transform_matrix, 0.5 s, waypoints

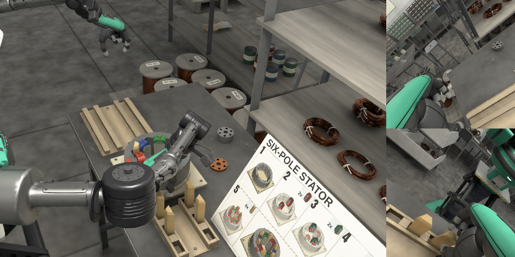R 449 -176 902, 0 0 -100, -100 -1 0, 17, tips 15 24 124, 15 69 125, 7 43 74, -10 40 66, -21 39 59. L 527 335 1066, 0 0 -100, -100 -1 0, 33, tips 15 -14 124, 15 -79 126, 7 -44 74, -10 -40 66, -22 -40 59. Camera 132 -879 1742, 39 68 -62, 88 -47 4
right matrix: 0.006 -1.000 -0.004 0.449 -1.000 -0.006 0.002 -0.176 -0.002 0.004 -1.000 0.902; gripper: 0.017; thumb: 0.015 0.024 0.124; index: 0.015 0.069 0.125; middle: 0.007 0.043 0.074; ring: -0.010 0.040 0.066; little: -0.021 0.039 0.059
left matrix: 0.006 -1.000 0.005 0.527 -1.000 -0.006 0.004 0.335 -0.004 -0.005 -1.000 1.066; gripper: 0.033; thumb: 0.015 -0.014 0.124; index: 0.015 -0.079 0.126; middle: 0.007 -0.044 0.074; ring: -0.010 -0.040 0.066; little: -0.022 -0.040 0.059

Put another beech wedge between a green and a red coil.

right matrix: 0.006 -1.000 -0.004 0.448 -1.000 -0.006 0.002 -0.176 -0.002 0.004 -1.000 0.903; gripper: 0.006; thumb: 0.015 0.032 0.124; index: 0.015 0.063 0.125; middle: 0.006 0.043 0.074; little: -0.022 0.039 0.059
left matrix: 0.006 -1.000 0.004 0.527 -1.000 -0.006 0.004 0.335 -0.004 -0.004 -1.000 1.066; thumb: 0.015 -0.013 0.124; little: -0.021 -0.040 0.059
